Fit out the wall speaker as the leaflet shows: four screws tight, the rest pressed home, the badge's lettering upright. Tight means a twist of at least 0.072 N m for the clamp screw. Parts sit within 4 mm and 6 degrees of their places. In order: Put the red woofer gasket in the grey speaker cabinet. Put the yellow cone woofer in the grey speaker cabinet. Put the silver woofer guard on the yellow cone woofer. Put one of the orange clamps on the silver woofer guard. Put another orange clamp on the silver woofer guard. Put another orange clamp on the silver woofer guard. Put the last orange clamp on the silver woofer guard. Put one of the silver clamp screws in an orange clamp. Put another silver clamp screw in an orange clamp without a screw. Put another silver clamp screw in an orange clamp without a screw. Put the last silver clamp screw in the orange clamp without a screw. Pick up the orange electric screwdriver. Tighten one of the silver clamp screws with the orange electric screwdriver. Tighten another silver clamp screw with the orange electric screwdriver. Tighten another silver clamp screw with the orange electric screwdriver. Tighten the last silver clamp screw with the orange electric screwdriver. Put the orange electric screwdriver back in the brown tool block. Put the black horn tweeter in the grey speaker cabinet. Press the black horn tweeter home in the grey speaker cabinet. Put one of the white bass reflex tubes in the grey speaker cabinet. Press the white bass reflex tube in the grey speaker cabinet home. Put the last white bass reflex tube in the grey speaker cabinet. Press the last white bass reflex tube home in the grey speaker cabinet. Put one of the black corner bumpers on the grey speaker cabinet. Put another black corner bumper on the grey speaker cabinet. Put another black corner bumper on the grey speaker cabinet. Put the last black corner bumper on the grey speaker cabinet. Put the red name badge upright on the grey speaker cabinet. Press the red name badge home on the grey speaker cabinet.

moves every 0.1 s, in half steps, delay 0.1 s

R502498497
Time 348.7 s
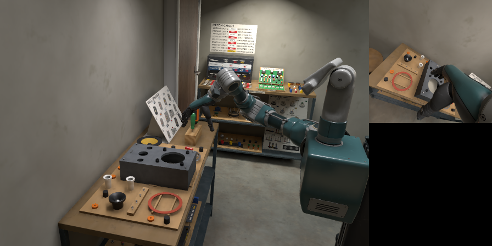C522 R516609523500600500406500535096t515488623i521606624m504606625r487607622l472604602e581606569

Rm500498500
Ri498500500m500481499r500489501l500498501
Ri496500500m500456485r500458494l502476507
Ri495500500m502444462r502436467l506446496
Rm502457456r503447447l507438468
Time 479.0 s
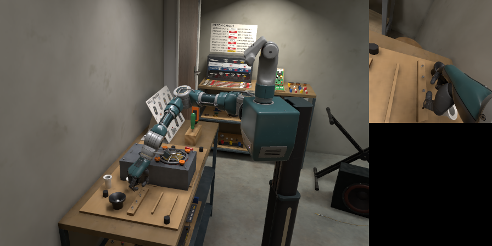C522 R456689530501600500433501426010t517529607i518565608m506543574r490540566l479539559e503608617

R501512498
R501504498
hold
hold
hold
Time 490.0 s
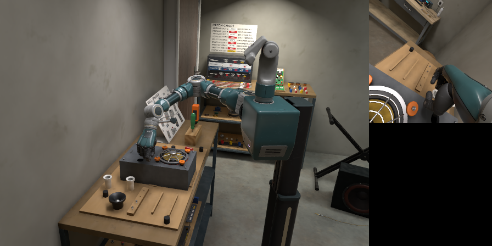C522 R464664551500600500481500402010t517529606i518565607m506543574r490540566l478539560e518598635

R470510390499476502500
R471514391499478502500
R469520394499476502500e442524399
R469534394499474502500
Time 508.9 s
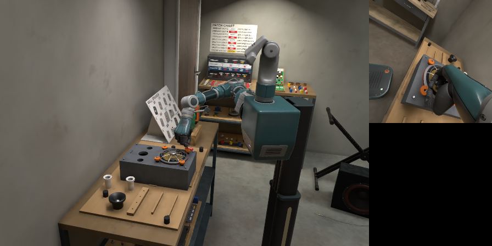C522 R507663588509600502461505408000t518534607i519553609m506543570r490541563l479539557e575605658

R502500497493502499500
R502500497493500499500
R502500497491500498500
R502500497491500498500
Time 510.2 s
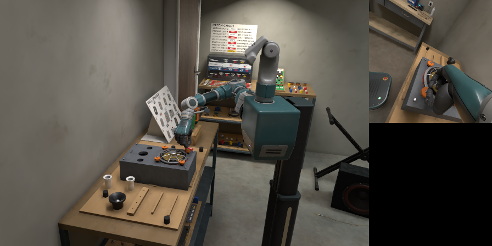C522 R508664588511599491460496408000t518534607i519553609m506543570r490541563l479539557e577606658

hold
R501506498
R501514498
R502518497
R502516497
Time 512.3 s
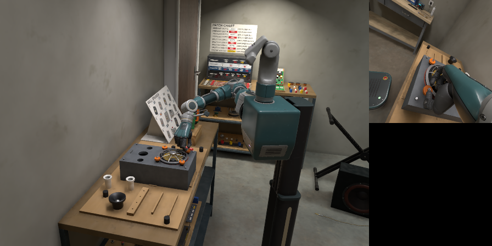C522 R508668588511599491460496408008t518530607i518564608m506543573r491541565l479539559e577605658

R502456497
R502454497e511510499
R501466498
R501480498
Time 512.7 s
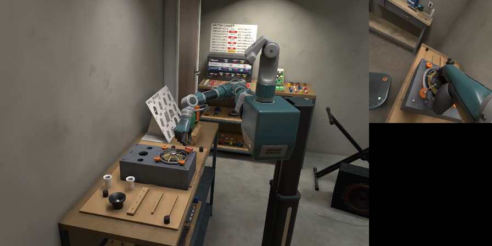C522 R508660588510599491460496408008t518530607i518564608m506543574r491540566l479539559e578606658

hold
hold
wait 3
Rt500497504i500503505m500500505r500500501
Rt500486513i497517515m499502519r499499514l501498505
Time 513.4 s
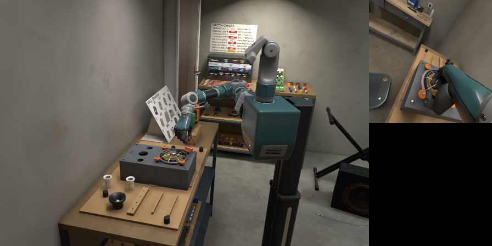C522 R508658588511599491460496408008t518530607i518564608m506543574r491540566l479539559e578607658

Rt501474517i499531517m498523542r498511539l501500525
Rt500465513i502534511m498555546r495544554l497523546
Rt498472505i505522503m498554531r498567541l491557540
Rt497483499m500537510r499552518l492560520
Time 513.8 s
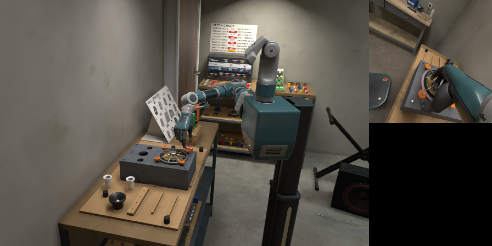C522 R508658588511599491460496408057t519506624i516594626m504562616r489549605l480539585e578607658

Rt497492498i503504499m500519500r501526501l496544498
Rr500510498l500517495
Ri501503499r500506499l501507497
Rl500503498
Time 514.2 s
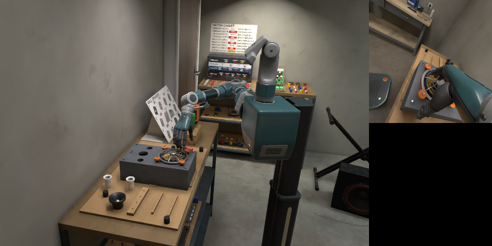C522 R508658588511599491460496408096t515488623i521604625m504604626r487603623l472601604e578607658

R501496498t500503501i500497501m500498500r500498500l500499500
R501486498502506501500t500508502i500492501m500492500r500492500l500495503
R501472498502514501500t500511502i500488501m500489500r500489500l500495503
R505452504502528501500t500512501i500491500m500489500r500489500l500495502
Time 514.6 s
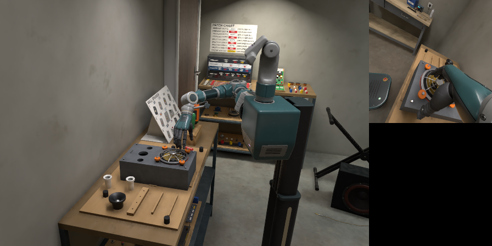C522 R507657588510599491459496409096t515490624i521601626m504603626r487603622l473599605e579607658

R507434511502542501500t500503500m500496500r500496500l500496502
R507426523502550501500t500501500i500501499m500495500r500496500l500498501
R507430533502552501500t500502500i500499500
R507438546502552501500t500503500i500498500e551528487
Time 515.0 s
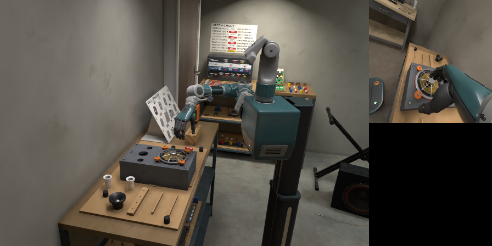C522 R508645590507599490437497422079t515499625i521592626m504594626r487594622l473593608e587609657

R507448556503552500500
R508458567503554500500t500498500i500501500
R509468579503554500500t500500499i500501500m500499500
R511476590503552500500t500500499i500500499m500500499e556520481
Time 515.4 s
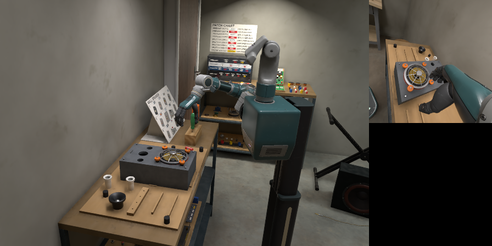C522 R509634602503599489413497450074t515502625i521591626m504591626r487592622l473593608e597614654

R510480597503552500500t500501500i500500499e549520480
R512482598504552501500t500502500i500498500m500499500e543516481
R511482596506554499500t500501500i500500501m500501500e535506484
R510484597504554498500e527500488
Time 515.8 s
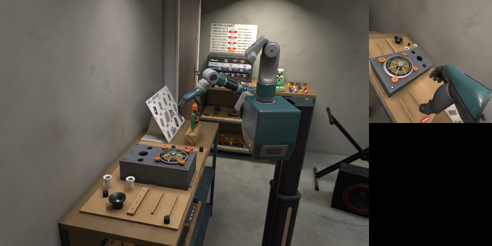C522 R511630621499600490401497485074t515502625i521591625m504590625r487592622l473593608e607617650

R508486600503554500500m500501500e523496490
R509488601503552500500i500500499e516496492
R510486600504552498500e512492497
R510484600504552498500e506486499
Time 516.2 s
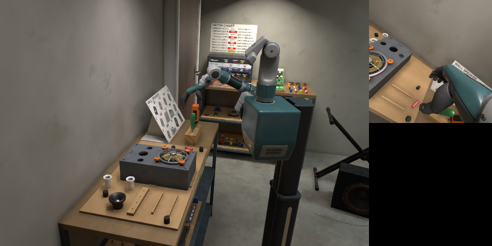C522 R514627642496600493402498522073t515503624i521591626m504591625r487592622l473593608e612617648

R510484600504552498500e498486503
R509486599502554497500e492484507
R509486599502554497500e487480510
R507486597502554497500e480480512
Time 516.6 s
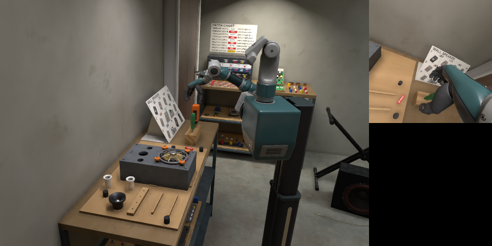C522 R516624662495600496417499556073t515503624i521591625m504591625r487592622l473593608e612615648

R507486597504552498500
R506488596502552497500
R506490596502552497500
R506496589502554497500
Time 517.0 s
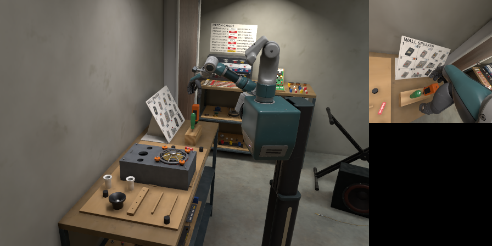C522 R518622683496600498443499582073t515503624i521591625m504591625r487592622l473593608e608610651

R506504579502554497500e460486515
R506520566502552497500
R505532555502552497500
R504548544501552496500
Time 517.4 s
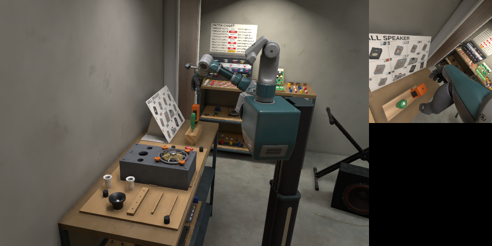C522 R520623700497600499477500597073t515503624i521591625m504591625r487592622l473593608e601607654

R502558532501552496500
R501564521500546497500
R499560512501538498500
R499544504501526498500
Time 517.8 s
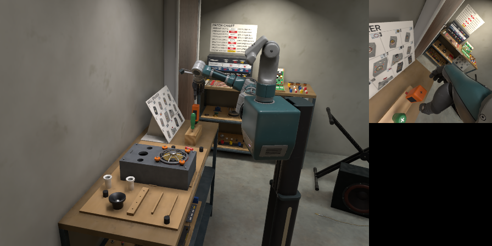C522 R521634707499600500512500599073t515503624i521591625m504591625r487592622l473593608e596605655

R498528499501516498500
R500512497500508500500
hold
hold
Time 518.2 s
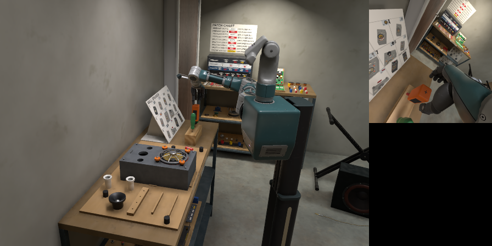C522 R521641708500600500526500597073t515503624i521591625m504591625r487592622l473593608e593604656

hold
hold
hold
R499498494
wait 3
